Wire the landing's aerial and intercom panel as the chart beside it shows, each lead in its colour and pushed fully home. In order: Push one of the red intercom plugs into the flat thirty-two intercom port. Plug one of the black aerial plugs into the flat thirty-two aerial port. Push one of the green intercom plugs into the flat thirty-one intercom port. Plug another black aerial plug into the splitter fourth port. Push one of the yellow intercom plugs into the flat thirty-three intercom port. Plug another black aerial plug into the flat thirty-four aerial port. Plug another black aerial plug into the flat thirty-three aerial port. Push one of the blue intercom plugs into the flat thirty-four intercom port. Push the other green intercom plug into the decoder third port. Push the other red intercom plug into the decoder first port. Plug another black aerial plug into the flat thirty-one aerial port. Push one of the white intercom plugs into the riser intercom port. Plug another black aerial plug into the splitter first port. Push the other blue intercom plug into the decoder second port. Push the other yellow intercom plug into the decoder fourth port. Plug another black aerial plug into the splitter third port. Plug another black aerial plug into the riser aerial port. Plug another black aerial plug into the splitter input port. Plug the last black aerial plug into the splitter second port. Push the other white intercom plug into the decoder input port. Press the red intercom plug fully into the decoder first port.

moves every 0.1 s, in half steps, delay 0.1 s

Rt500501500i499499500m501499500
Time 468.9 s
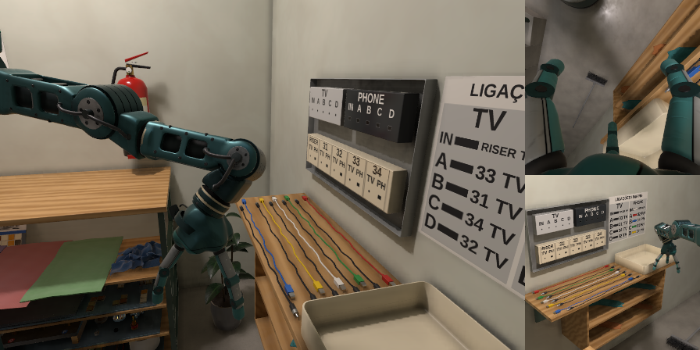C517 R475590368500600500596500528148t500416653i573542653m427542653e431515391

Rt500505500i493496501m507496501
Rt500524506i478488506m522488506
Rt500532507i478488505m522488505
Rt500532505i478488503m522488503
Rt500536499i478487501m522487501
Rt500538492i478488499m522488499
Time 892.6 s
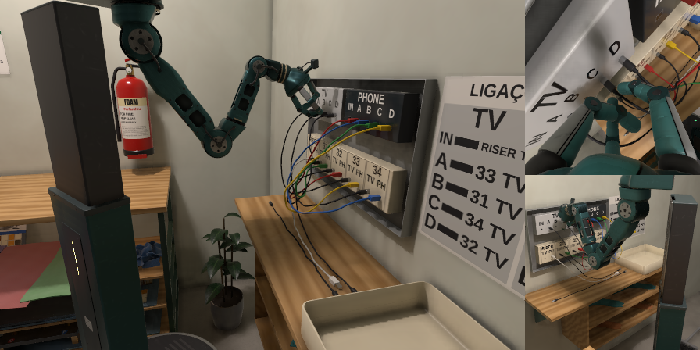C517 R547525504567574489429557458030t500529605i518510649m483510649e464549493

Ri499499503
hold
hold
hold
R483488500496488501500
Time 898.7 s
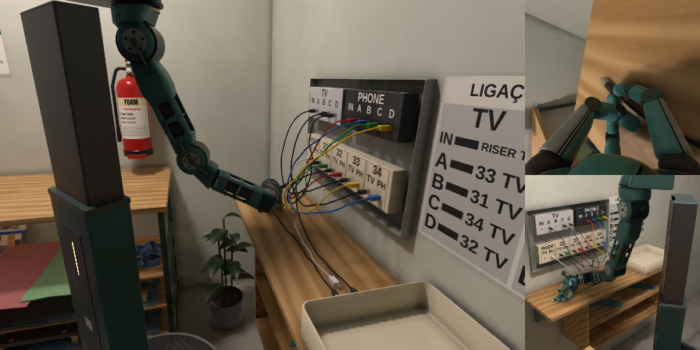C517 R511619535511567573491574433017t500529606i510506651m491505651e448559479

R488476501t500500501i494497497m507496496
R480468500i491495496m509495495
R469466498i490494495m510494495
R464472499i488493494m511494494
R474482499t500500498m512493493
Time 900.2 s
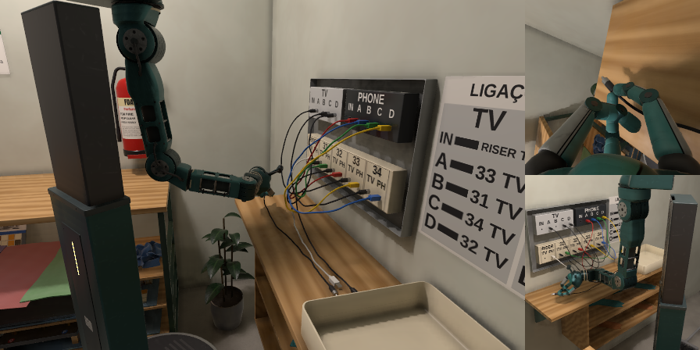C517 R504603533533560573489579439015t500529605i509505652m493504651e420564478

R514426509503542470500
R528426514501542472500
R536432515498540474500
R540438513495540476500
R536442511492540479500
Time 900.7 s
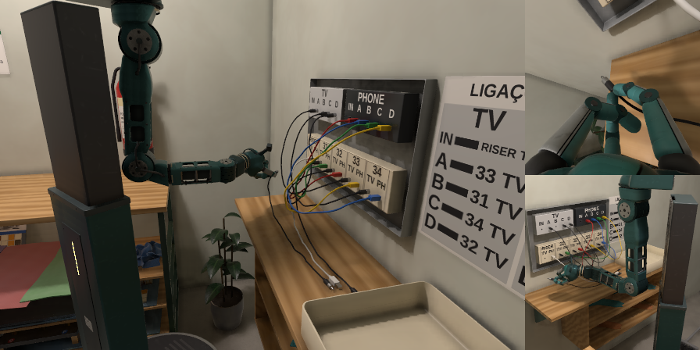C517 R512584536570548553487581443015t500529605i509505652m493504651e408563474

R532448506488540481500
R530452503486540485500
R530458500486542491500
R533464500485544496500
R540470503485546504500
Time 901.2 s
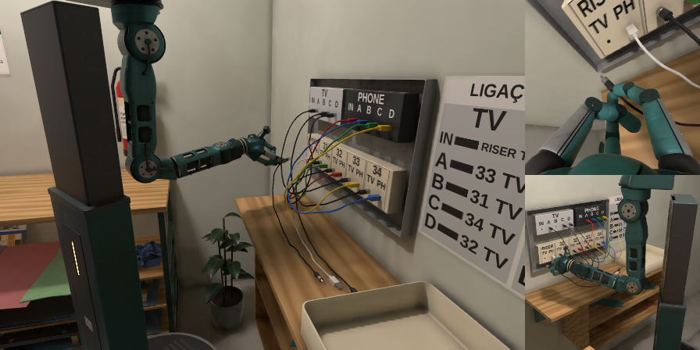C517 R521572536588544517473575440014t500529605i509505652m494503651e414564475

R544478505484546509500
R544486505485542516500
R538490504486538518500
R530492503490530517500
R523494500494520515500
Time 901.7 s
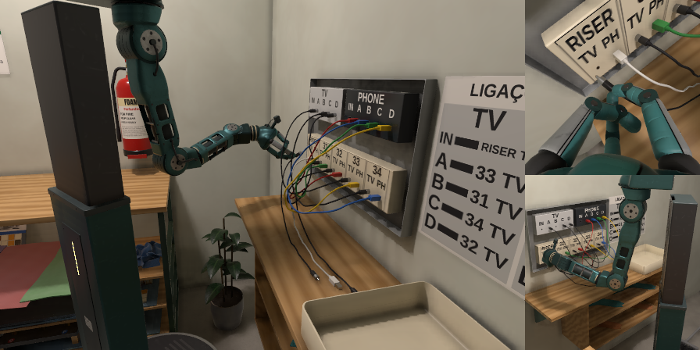C517 R531569536581555480444563446013t500529605i507504651m494503651e430562491

R512496499496510508500
R503498498
hold
hold
hold
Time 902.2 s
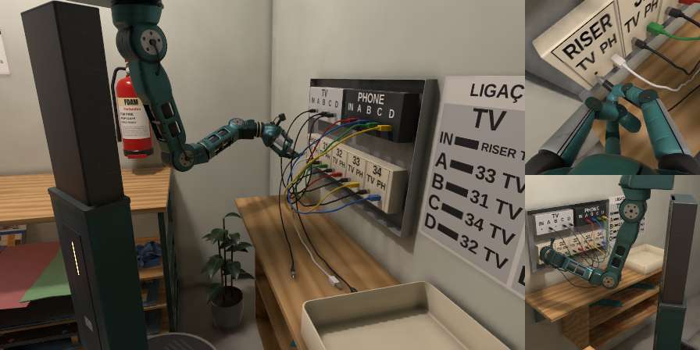C517 R533568536578557475440560447013t500529605i507504651m494503651e433561494

hold
hold
hold
R500498500e502510503
Re505520506
Re508528507
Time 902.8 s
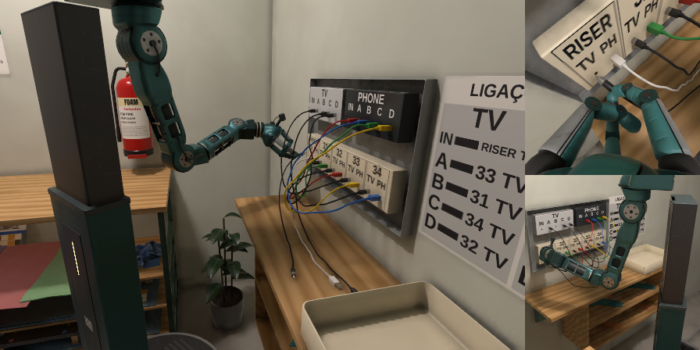C517 R533569536578557475440560447013t500529605i507504651m494503651e433563494

Re509532508
Re510534510
Re511534512
Re511534512
Re511532512
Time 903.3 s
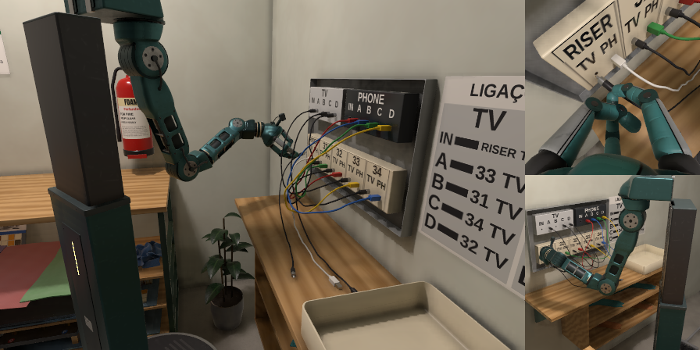C517 R533568536578557475440560447013t500529605i507504651m494503651e435572496

R500500500e511530512
Re510524510
R500502500
Re504508505
hold
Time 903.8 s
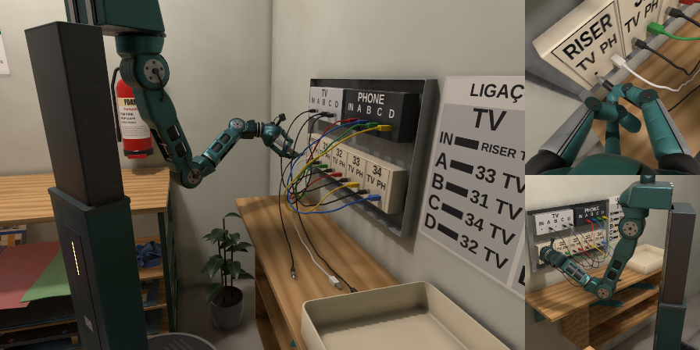C517 R533568536578557475440560447013t500529605i507504651m494503651e437577498

hold
hold
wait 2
R500500500
Re504506505
Re508512507
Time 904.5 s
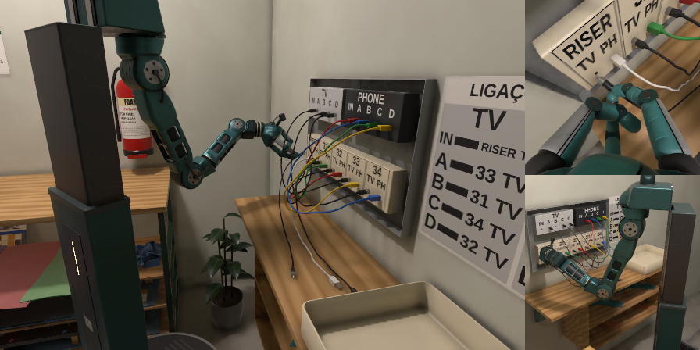C517 R533568536578557475440560447013t500529605i507504651m494503651e437578499

hold
Re504508505
hold
hold
hold
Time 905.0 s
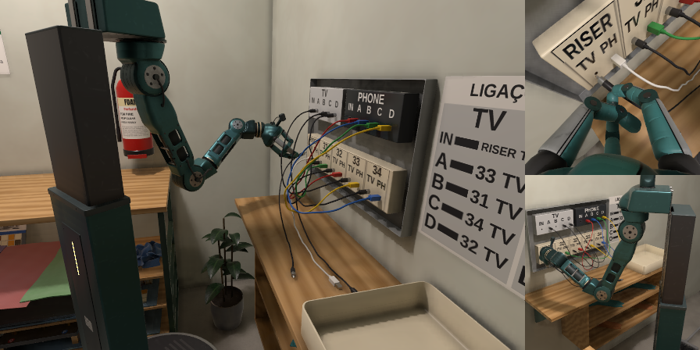C517 R533568536578557475440560447013t500529605i507504651m494503651e438580500

hold
hold
hold
R502502499e501506502
Re501508502
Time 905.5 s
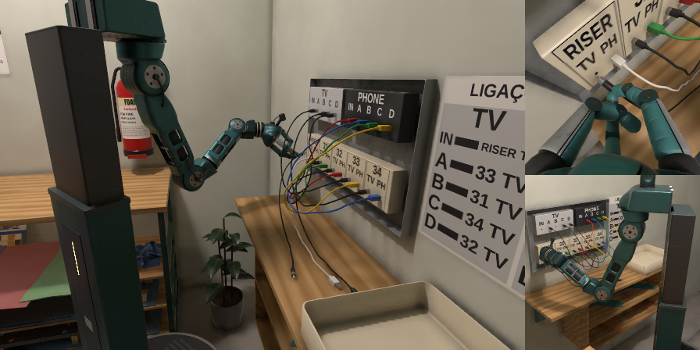C517 R533569536578557475440560447013t500529605i507504651m494503651e438580500

hold
hold
hold
hold
hold
hold
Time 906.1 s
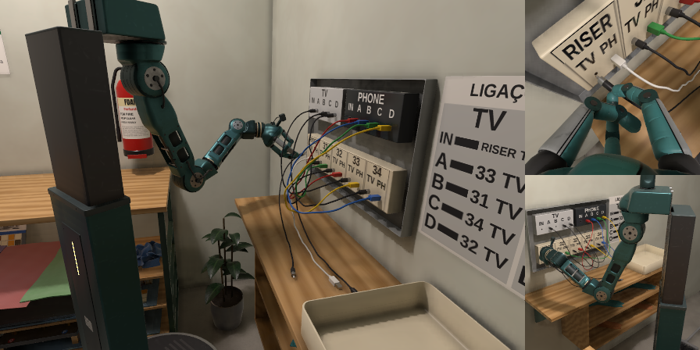C517 R533569536578557475440560447013t500529605i507504651m494503651e439581500

hold
R500502500e501508502
Re501510502
hold
hold
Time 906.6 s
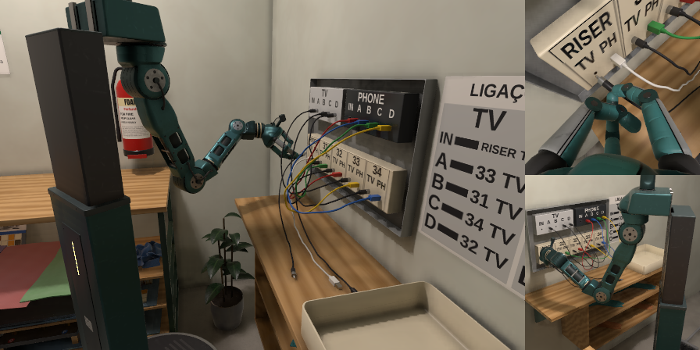C517 R533569536578557475440560447013t500529605i507504651m494503651e439582500

hold
hold
R502500499500500497500
R502502499e500508500
Re501510502
hold
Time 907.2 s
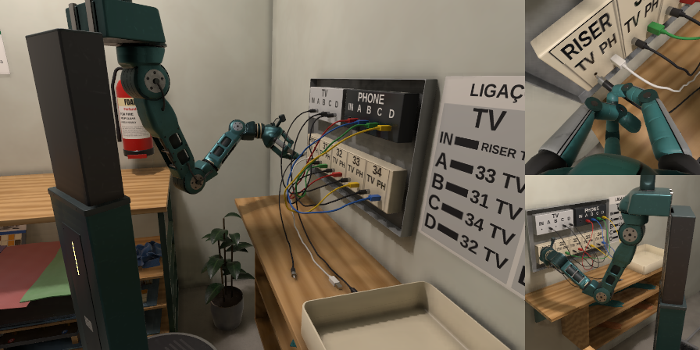C517 R533569535579556476440561447013t500529605i507504651m494503651e439583500

hold
hold
R500500500
R500500500500498500500
R501502502
R502502499e501506502
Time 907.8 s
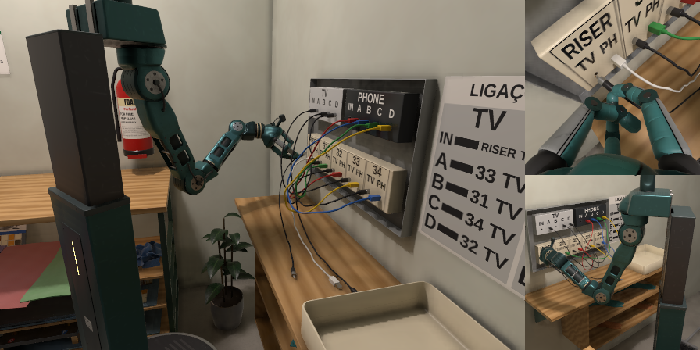C517 R533569536579556476441561447013t500529605i507504651m494503651e439584500

hold
hold
hold
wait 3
R501502502e501506502
Re501508502
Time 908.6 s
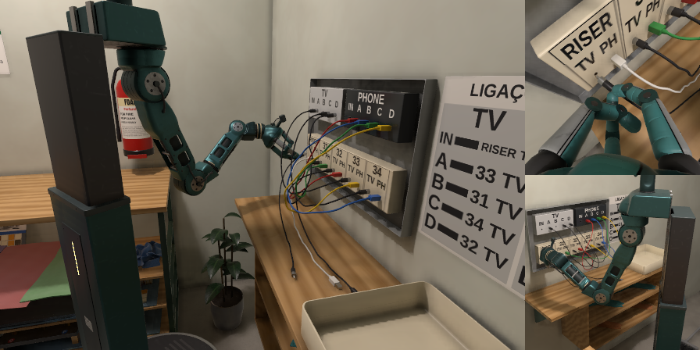C517 R533569535579556476441561447013t500529605i507504651m494503651e439585500

hold
hold
hold
hold
hold
R500500500499500498500
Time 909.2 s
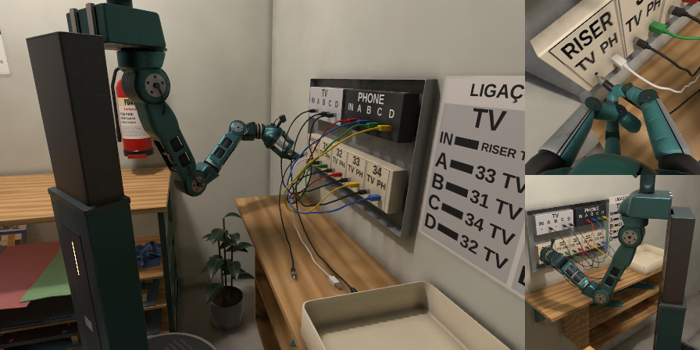C517 R534570536579556476441561447013t500529605i507504651m494503651e440585500

R502502499e500506500
R502502499502500499500e500508500
hold
R500498500
hold
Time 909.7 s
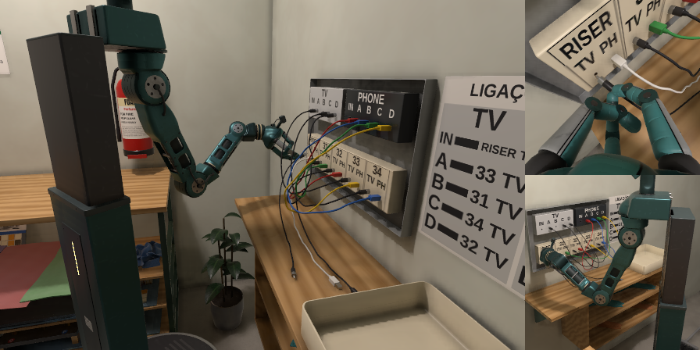C517 R534570535580556477442562447013t500529605i507504651m494503651e440586500

hold
hold
R500502500497500500500
hold
hold
hold
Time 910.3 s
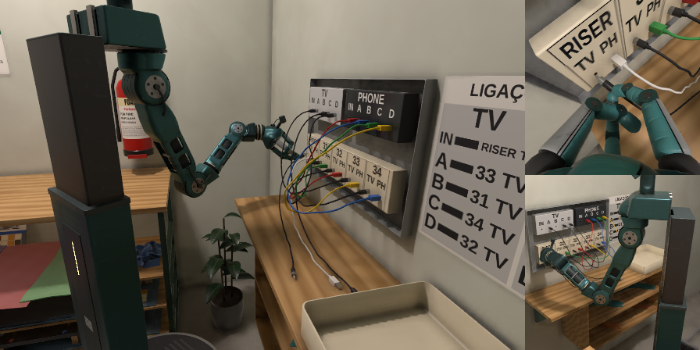C517 R534570535580555476442561446013t500529605i507504651m494503651e440586500

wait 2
Re498492497
R500502500e495486494
Re491480492
R500502500e490478490
Re490474490
Re489472488
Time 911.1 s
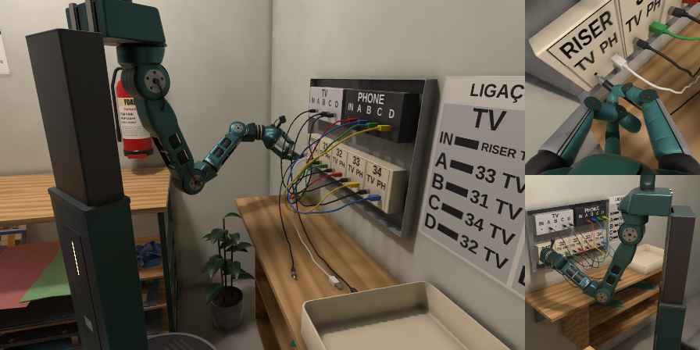C517 R534570536580555476442561446013t500529605i507504651m494503651e437581498

Re489468488
Re489466488
Re489464488
Re489462488
Re490460490
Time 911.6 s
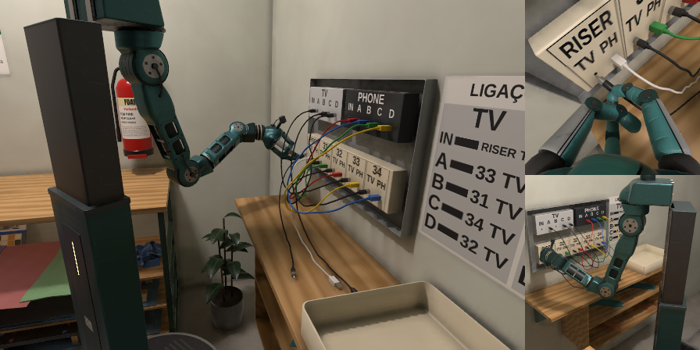C517 R534570535580555476442561446013t500529605i507504651m494503651e435572495

Re490460490
Re491460492
Re494460492
R500500500e495460494
Re495460494
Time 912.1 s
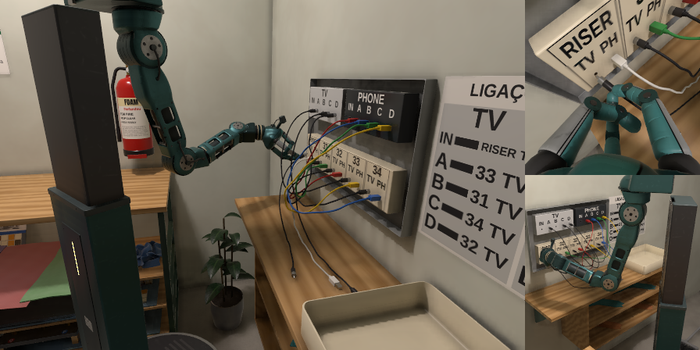C517 R534570535580555476442561447013t500529605i507504651m494503651e433561493

Re496460495
Re498466497
R500498500e499472498
Re499478498
Re499482498
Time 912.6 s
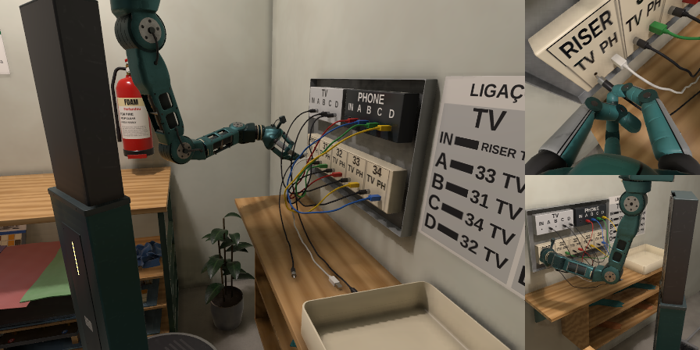C517 R534570535580555476442561446013t500529605i507504651m494503651e432553492

Rt500500501
Rt500500502e500492500
hold
hold
hold
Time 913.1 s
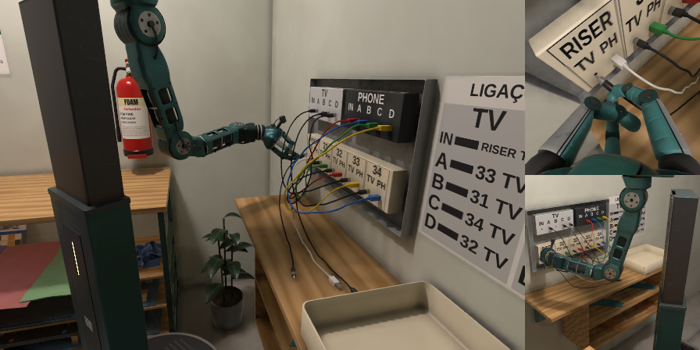C517 R534570535580555476442561446013t500529607i507504651m494503651e432551492

hold
R501498502500502507500
R501496502502506513500
R504494502503506518500
R504496502502506519500
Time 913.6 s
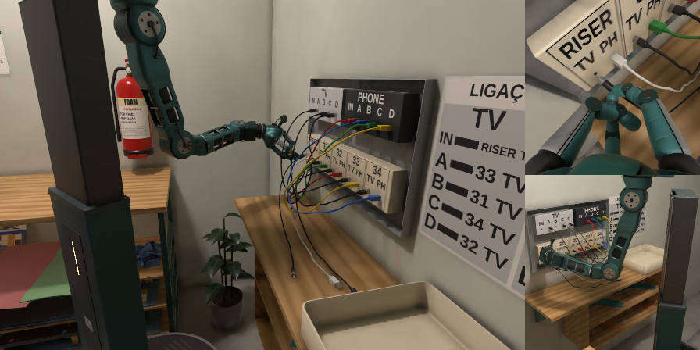C517 R534570536576560475437558449013t500529607i507504651m494503651e434550494

R504496502500506517500
R502496503502506516500
R501496502503506518500
R501496502502506516500
R501498502500504510500
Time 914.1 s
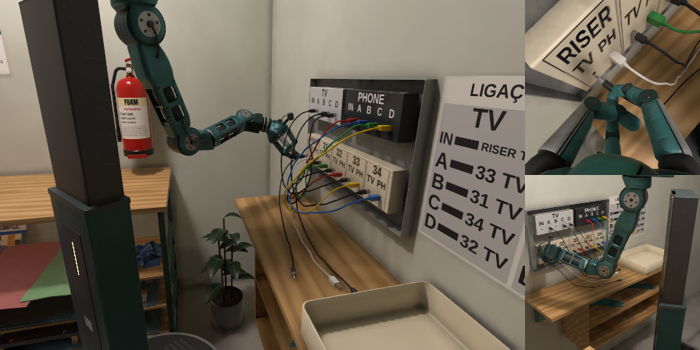C517 R534569536564572472426548453013t500529607i507504651m494503651e439548498

hold
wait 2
R500498500
hold
R503498500500500503500
R504500499
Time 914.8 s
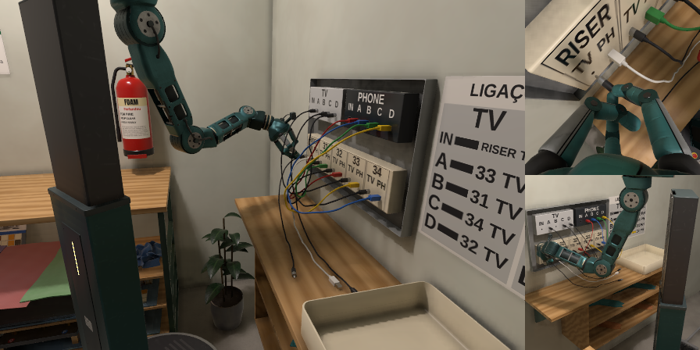C517 R535569536561574471424545454013t500529607i507504651m494503651e440547499

R504500499
R506500501
R507498502
R510500503
R510500503
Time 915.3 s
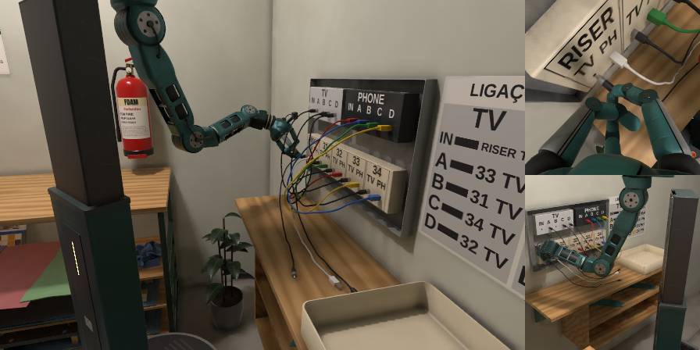C517 R536569536560574471423545454013t500529607i507504651m494503651e441547500

R507500502
R508500504
hold
R507498502
hold
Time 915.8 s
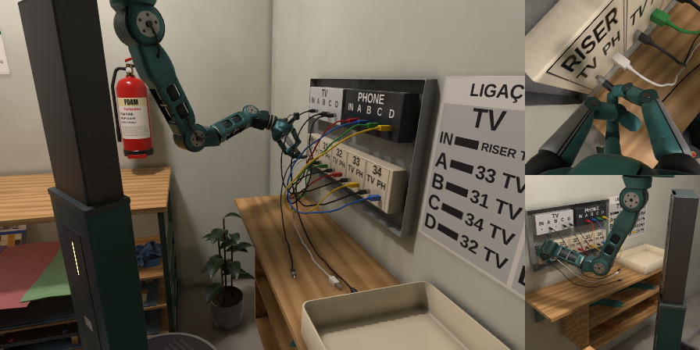C517 R537570537560574471423544454013t500529607i507504651m494503651e442546501

hold
hold
R507494502
R508492504
R509492506
R512496506
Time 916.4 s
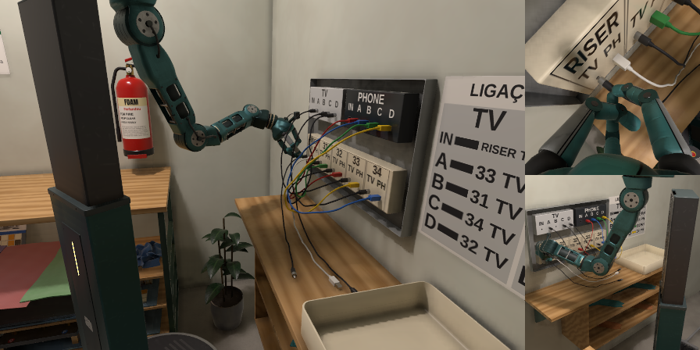C517 R538569537560575471423544454013t500529607i507504651m494503651e443546501

R518498507
R520500507
R522500506
R522500506
hold
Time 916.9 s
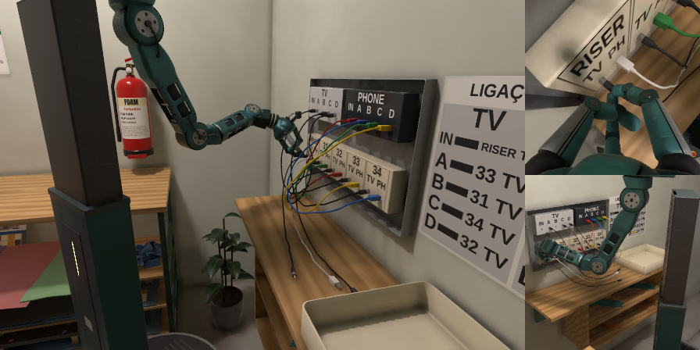C517 R539569537560575470423544454014t500529607i508504651m494504651e444545502

hold
hold
hold
R511502502
R506504501
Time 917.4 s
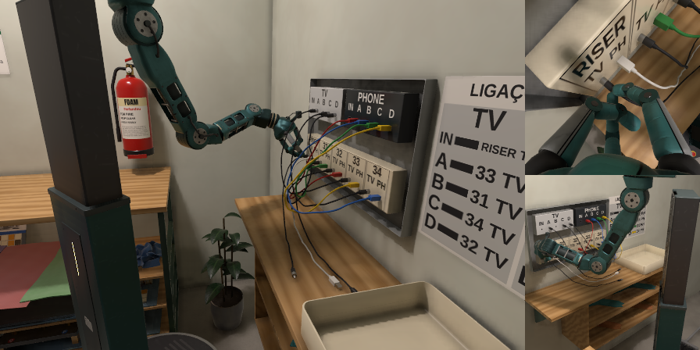C517 R539568538560575471423544454014t500529607i508505651m494504651e444545502

R499504498
R495504496
R495504496
hold
hold
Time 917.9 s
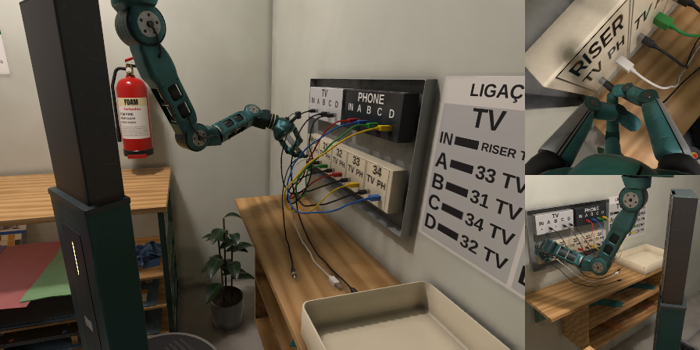C517 R539569537560574471423545454013t500529607i507504651m494504651e443546501

hold
Ri506503500m495503500
Rt500500498i509505499m491505499
hold
R497500500i509505499m491505499
